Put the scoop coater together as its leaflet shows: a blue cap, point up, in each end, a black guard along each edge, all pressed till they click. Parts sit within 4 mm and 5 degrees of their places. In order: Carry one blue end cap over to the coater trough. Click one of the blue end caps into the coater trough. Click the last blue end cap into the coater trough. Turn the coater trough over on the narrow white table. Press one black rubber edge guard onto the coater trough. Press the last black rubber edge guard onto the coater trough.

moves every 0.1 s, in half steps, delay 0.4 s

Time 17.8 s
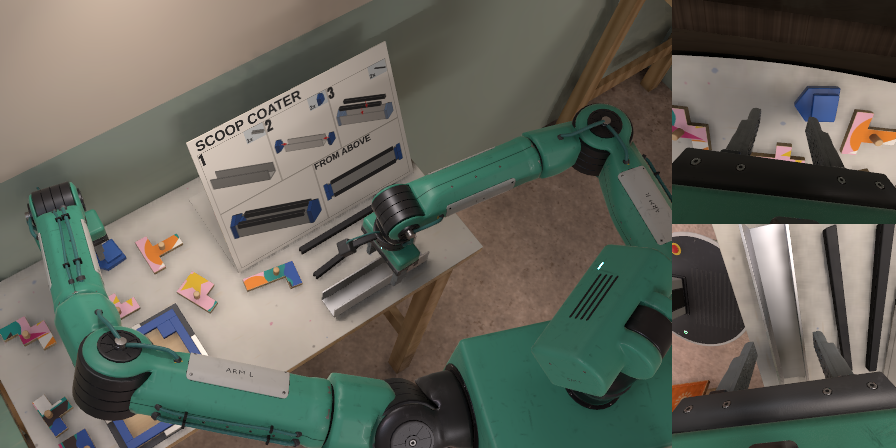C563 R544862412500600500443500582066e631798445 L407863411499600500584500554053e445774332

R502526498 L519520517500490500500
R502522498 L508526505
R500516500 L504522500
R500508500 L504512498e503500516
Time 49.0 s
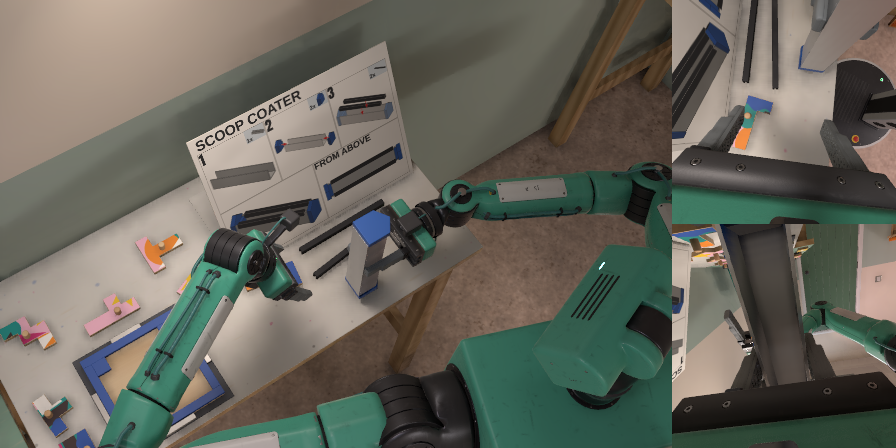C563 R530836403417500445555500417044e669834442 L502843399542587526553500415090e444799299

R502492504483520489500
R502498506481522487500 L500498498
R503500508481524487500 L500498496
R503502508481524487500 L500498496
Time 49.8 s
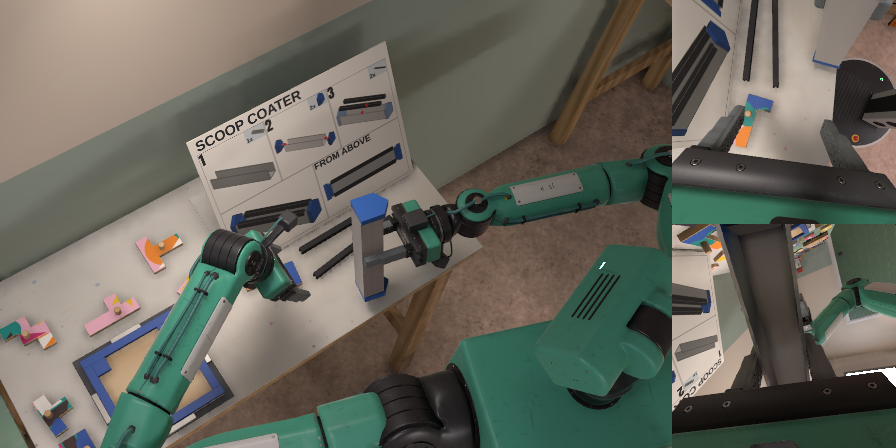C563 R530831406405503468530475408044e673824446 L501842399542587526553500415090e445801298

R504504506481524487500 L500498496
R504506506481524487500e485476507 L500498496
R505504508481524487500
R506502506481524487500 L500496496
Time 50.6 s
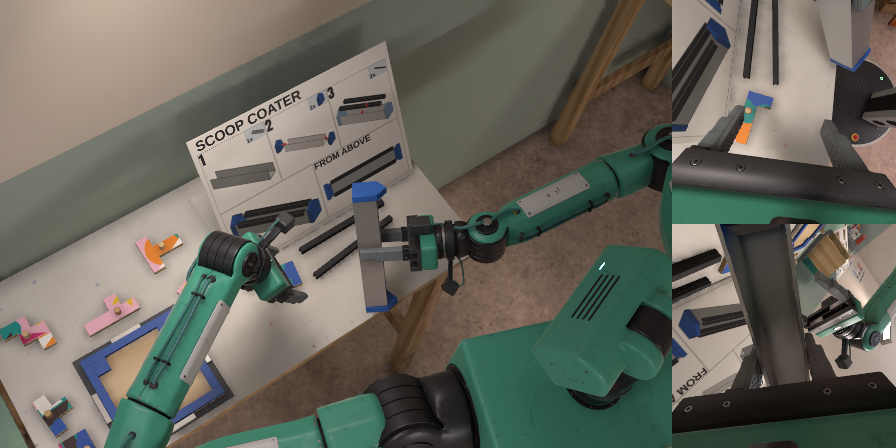C563 R531834410402519501489445417044e668813449 L500842398542587526553500415090e445803297

R506504504481524487500e472484502 L500498496
R506504504481524487500 L500498496
R508504503481524487500 L500496496
R508506505481524487500 L500496496
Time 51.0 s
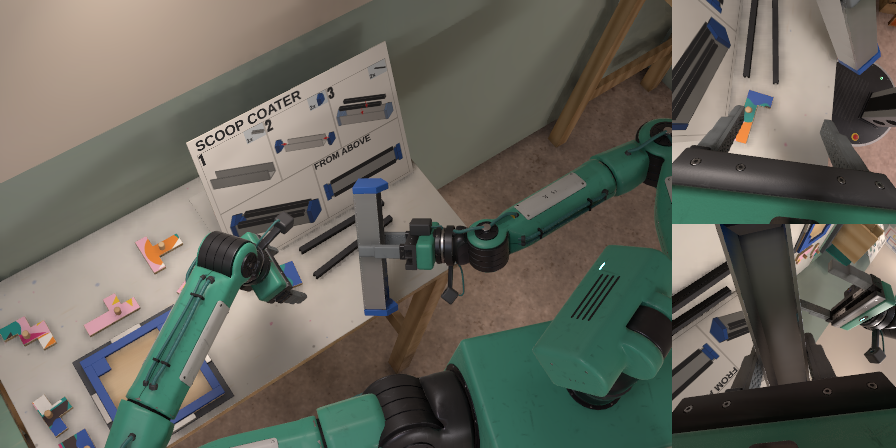C563 R532836412406531514469436430044e664810449 L499842398542587526553500415090e445804296

R508506503481524487500 L500496496
R508506503481524485500e468488499
R508508503481522485500e468488497 L500498496
R508510503481524487500e470494496 L498498496
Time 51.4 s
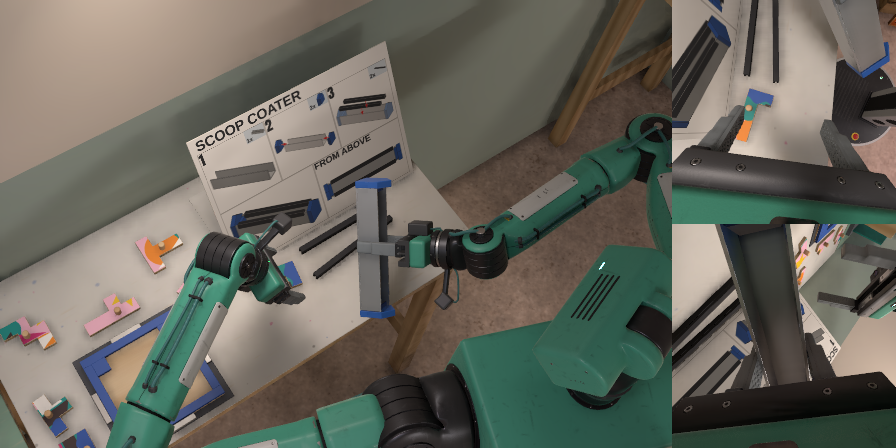C563 R533838413413543526450431448044e658808449 L499841397542587526553500415090e446805296

R508510501481524487500
R510512499483524487500 L502496496
R510512499481524487500 L500496496
R508512501481524487500
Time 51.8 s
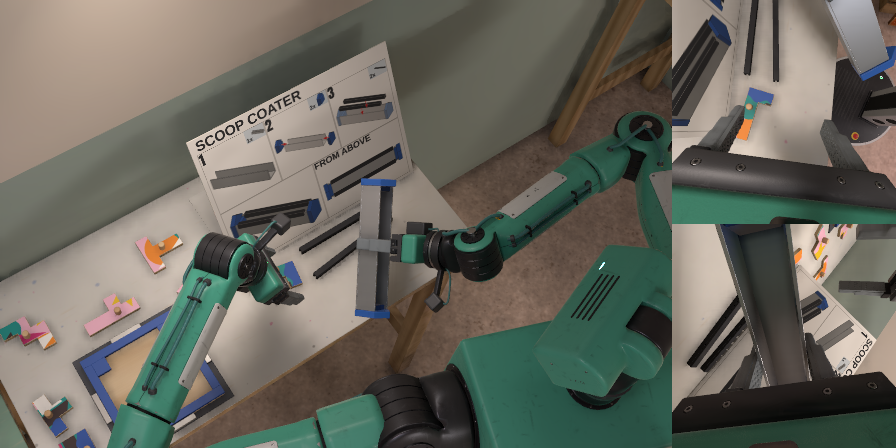C563 R535840414424556533435431469044e651807449 L498841397542587526553500415090e446807295

R510512499481522487500 L500498496
R510512499481524487500e478502496 L500498496
R510512499481524487500e475502494 L500496496
R510510499481524487500e477506494
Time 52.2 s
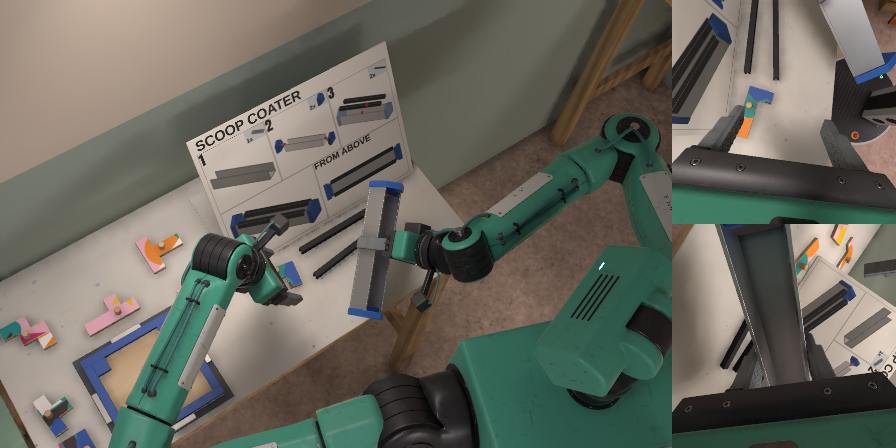C563 R536843414437569537425435492044e645808448 L497841396542587526553500415090e446807295

R510512497481524487500e479510494 L500496498
R510512497481524487500e479508494 L500496496
R510510497481522487500
R510510497481522487500 L500498496
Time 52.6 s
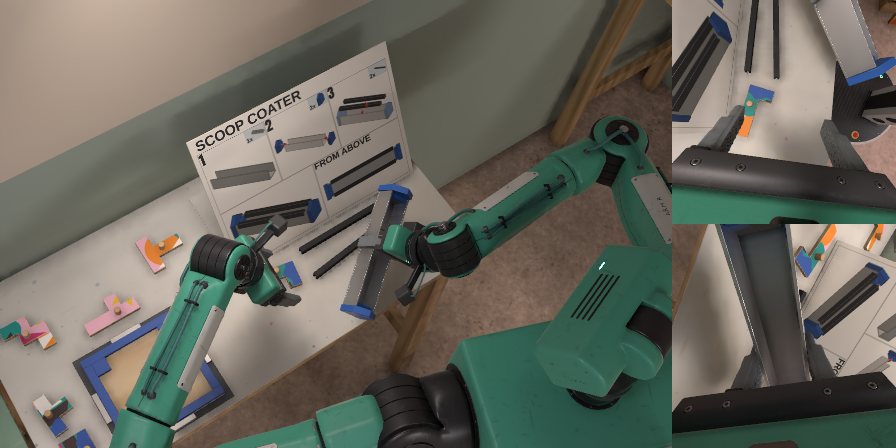C563 R538847415451580536419443516044e641809447 L497841396542587526553500415090e446808294

R510510497481524487500 L500496496
R508510497481524487500
R508510495481524485500 L502496498
R510510495481524485500 L500496496
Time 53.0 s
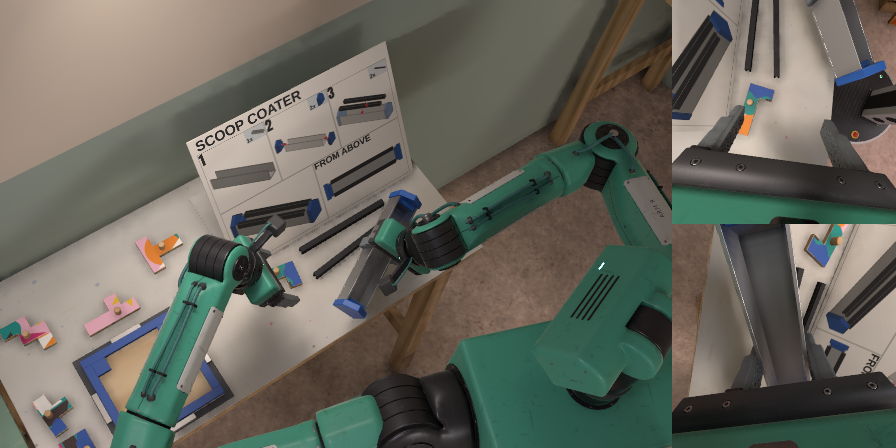C563 R539850414466589530419456538044e637812445 L496841396542587526553500415090e447809294

R510508495481524487500e490500497
R510510495481524487500e488494497 L500498496
R508510495481522487500 L500498496
R508514495481522489500 L500498496
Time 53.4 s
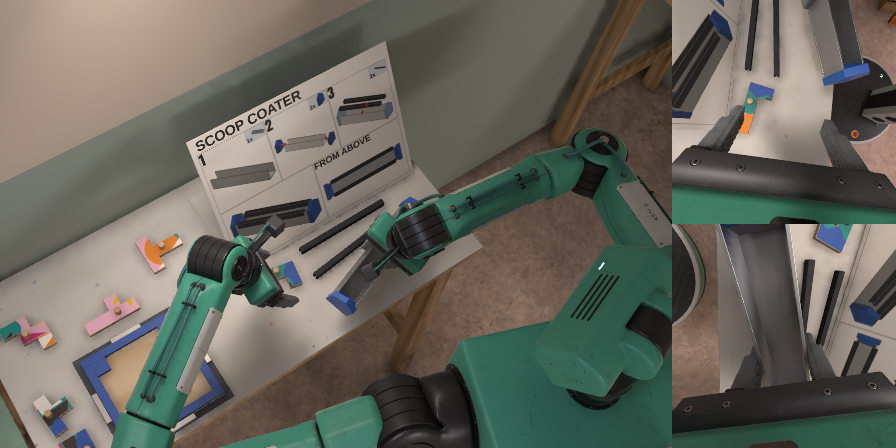C563 R541853414481596522424472559044e633815443 L496840395542587526553500415090e447810293

R508522495485520489500 L500496496
R506532496487516491500
R504542496492510495500 L500496498
R504548498496506498500 L500498498
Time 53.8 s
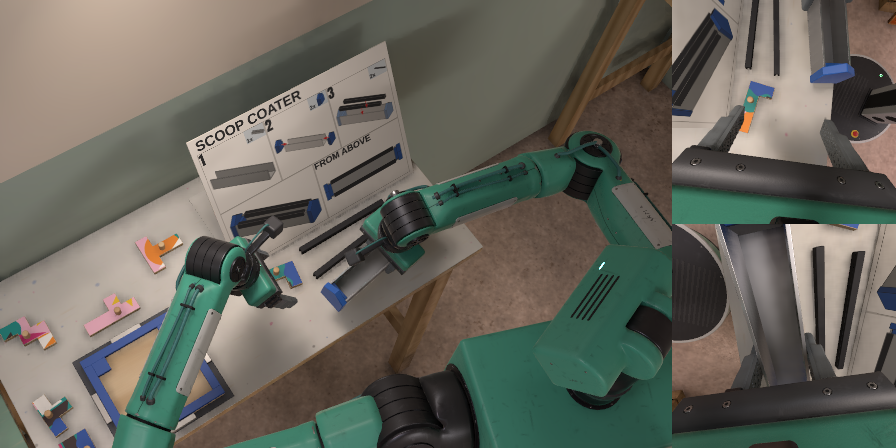C563 R542856413493599509434489574044e631817442 L495840395542587526553500415090e447811293

R504540498
R504526500500502500500 L502498498
R502510500
hold
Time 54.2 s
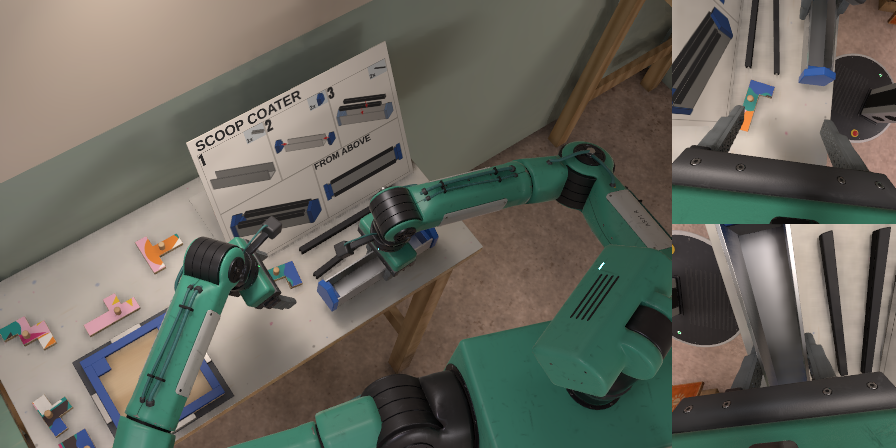C563 R543864413500600501442499582044e631823441 L495840395542587526553500415090e447812293

R502496498
hold
hold
hold
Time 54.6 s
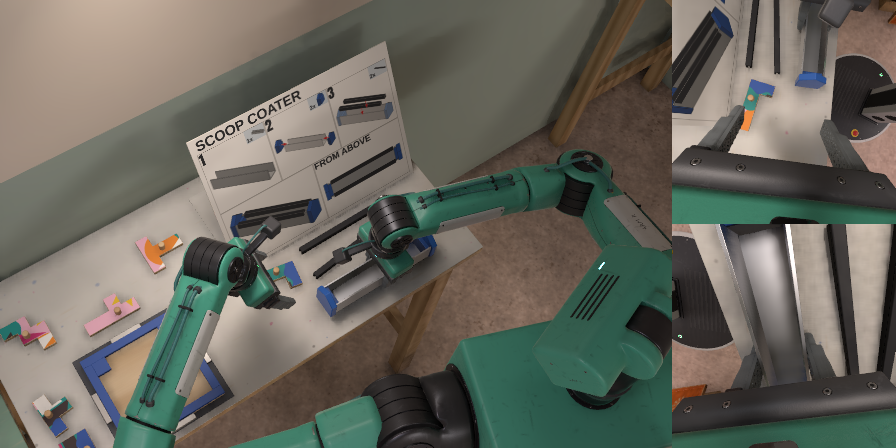C563 R543870413500600501443500582044e631825440 L495840395542587526553500415090e447812293

hold
L504496498
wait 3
R502498500
R502502500
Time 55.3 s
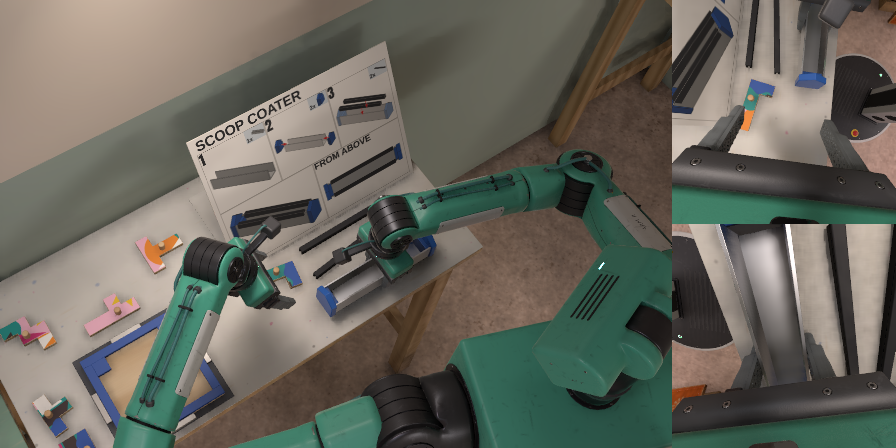C563 R543870413500600501443499582044e631825440 L495840394542587526553500415090e447812293

R504506498
R504508498498500500500
R502506500
R502506500
R502504498
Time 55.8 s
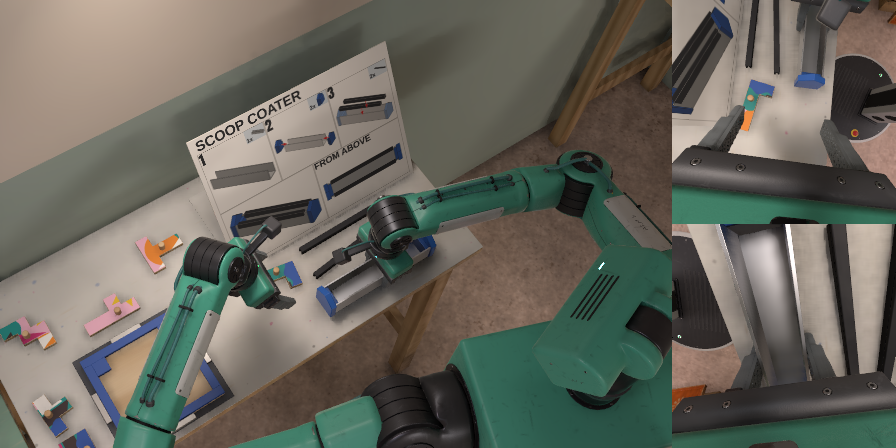C563 R543871413500600501443499582044e631826440 L495840394542587526553500415090e447812293

R502502498
R502496500500500500500
R502496498
hold
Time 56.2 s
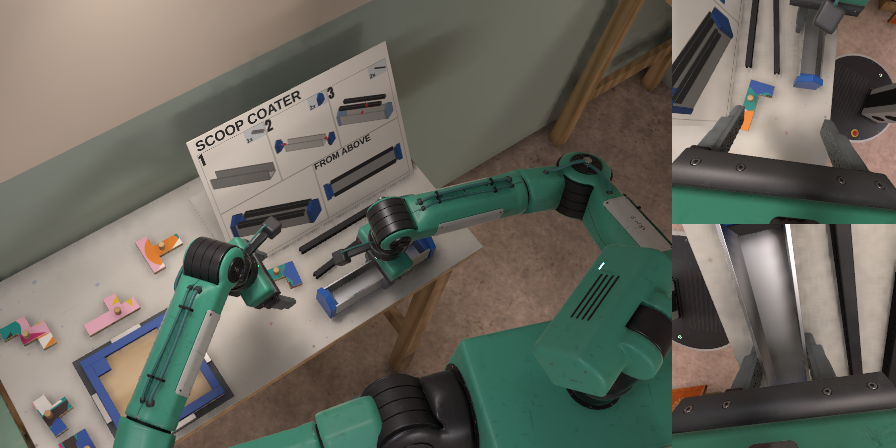C563 R543873413500600500443500582044e632827440 L495840394542587526553500415090e447812293

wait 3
R502498500500500500514
hold
R502500498
R502500498500500502500
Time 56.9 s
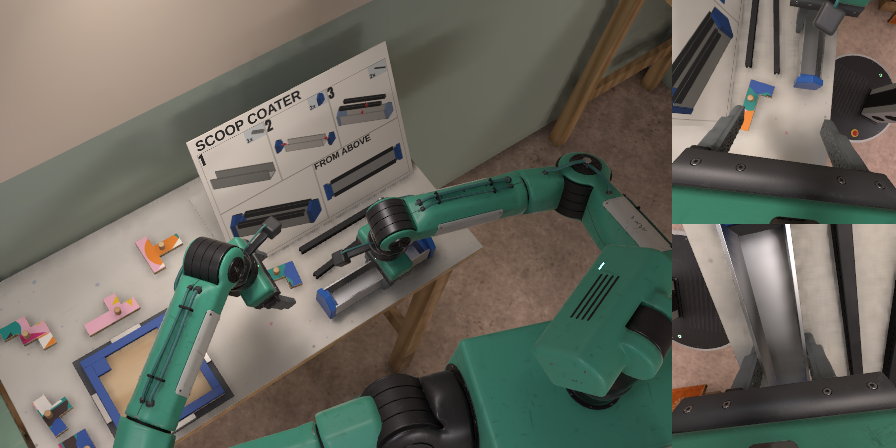C563 R543873413501600500443500582044e631827440 L495840394542587526553500415090e447812293

hold
hold
hold
R504490498
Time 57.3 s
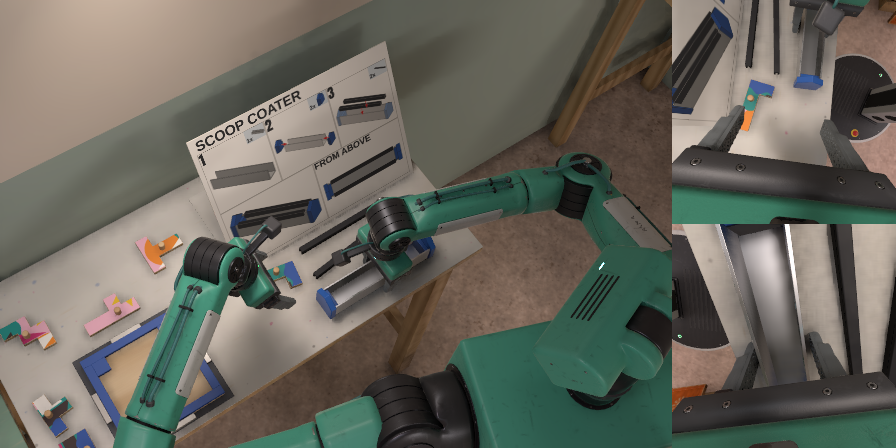C563 R543873413501600500443500582058e632827439 L495840394542587526553500415090e447812293

R504480500
R502464500
R500450500
R496444506500498500500
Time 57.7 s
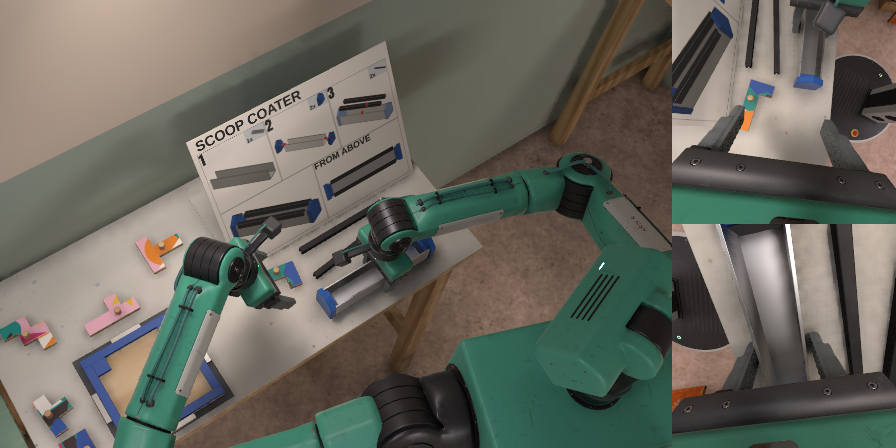C563 R543872413500600500443500582058e632827440 L495840394542587526553500415090e447812293

R489450517500496500490
R475470534500492500500
R464488547500488500490
R462496547500488500500
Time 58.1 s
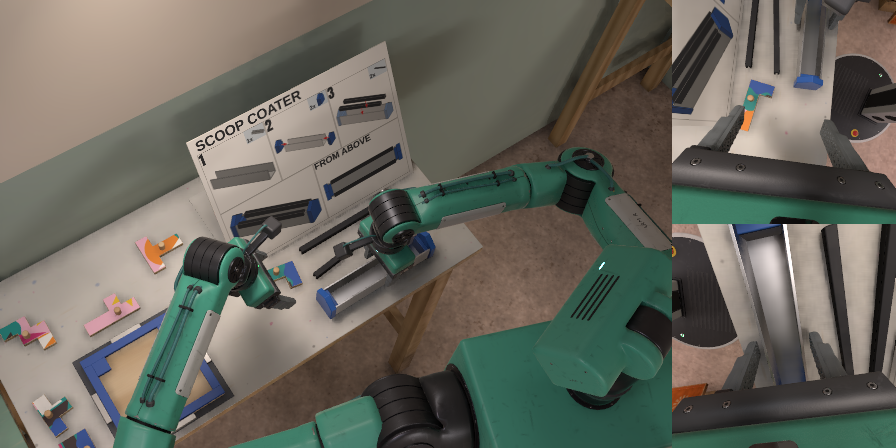C563 R543863413500600500443500582058e631822441 L495840394542587526553500415090e447812293

R469498543500490500494e473482494
R478498528502492500500e482484495
R489498517e488490497
R496498506500498502500
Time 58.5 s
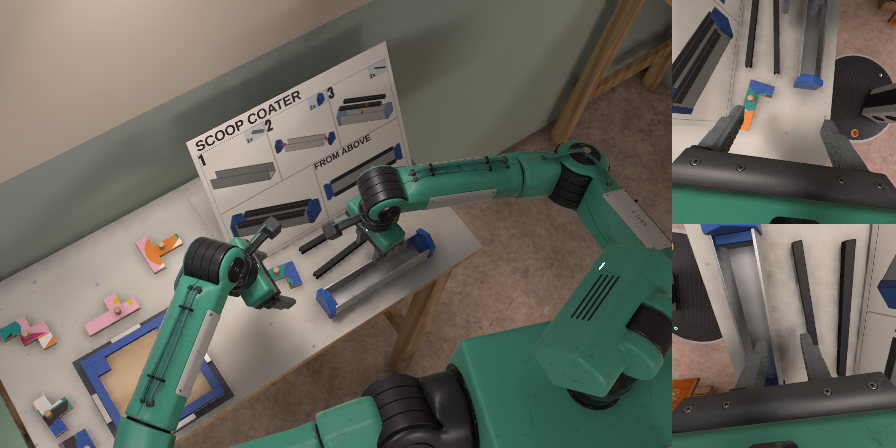C563 R535859423500600500437501577038e626818440 L495840395542587526553500415090e447812293

hold
hold
hold
R502504498
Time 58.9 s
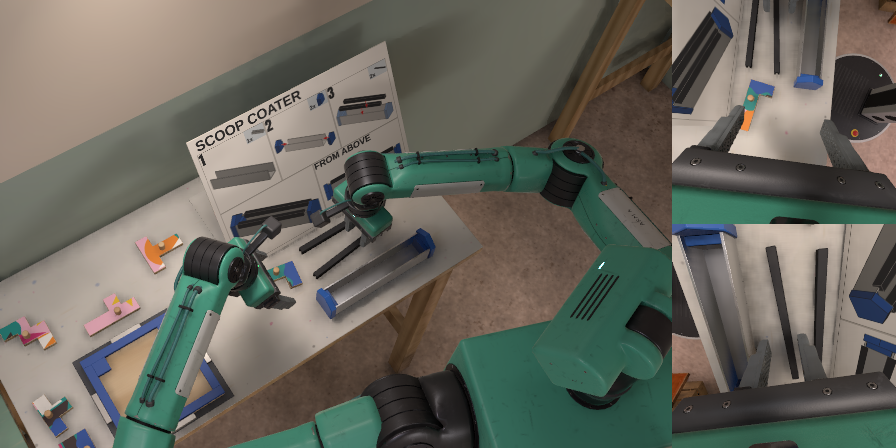C563 R532859427500600500434500575032e623816440 L495840394542587526553500415090e447812293

R502514498
R502528498
R500540498
R500544498
R500542496502502500500
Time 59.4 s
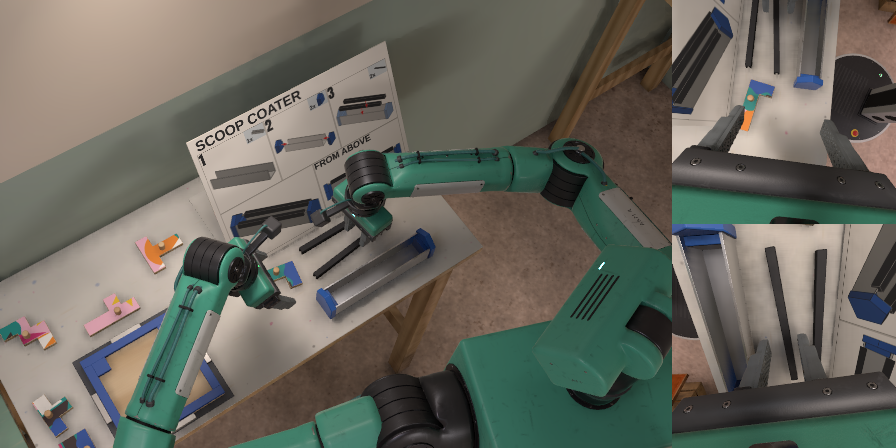C563 R532860427500600500434500575032e624817439 L495840394542587526553500415090e447812293

R500532496
R500518498
R502506500
hold
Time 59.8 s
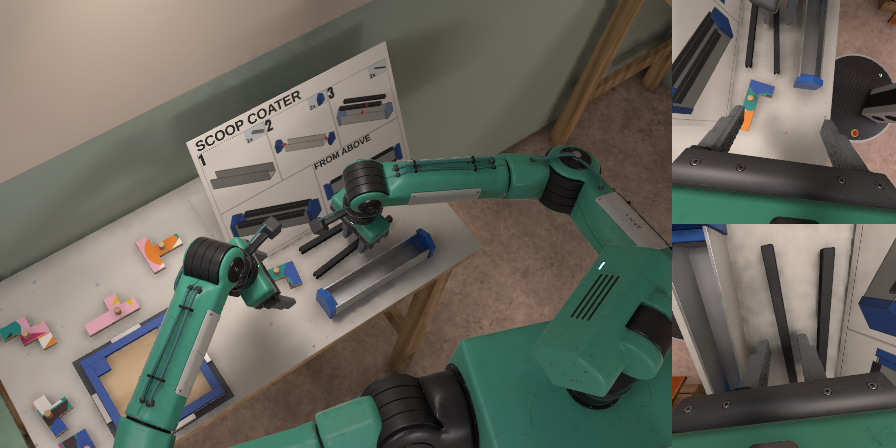C563 R531869427500600500434500575032e623822438 L495840394542587526553500415090e447812293

hold
hold
R502500500500500500468
R502500502
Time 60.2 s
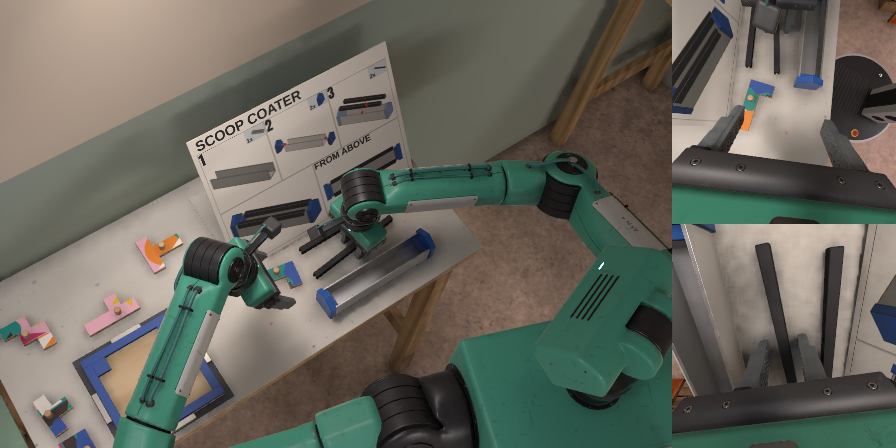C563 R531873427500600501434500575032e623823437 L495840394542587526553500415090e447812293

hold
hold
hold
hold
R502492498
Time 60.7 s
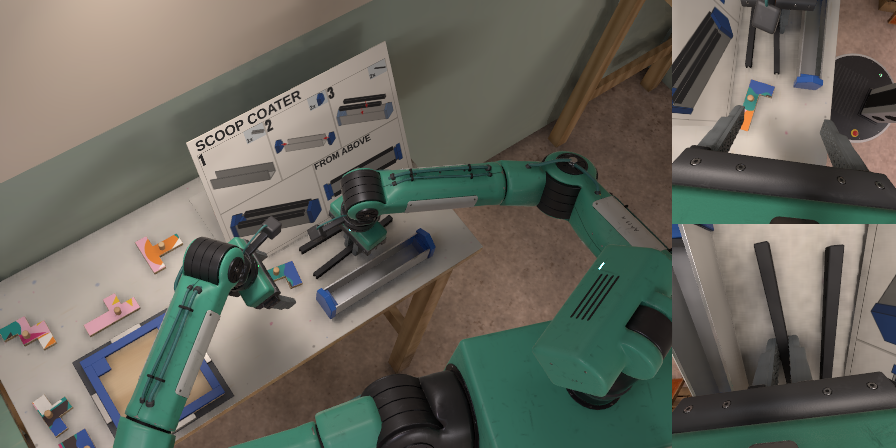C563 R531873427501600500434500575012e623823437 L495840394542587526553500415090e447812293

R502482498
R502468498
R502456498e494472506
R502446498
R506444496
R513454483500504500500
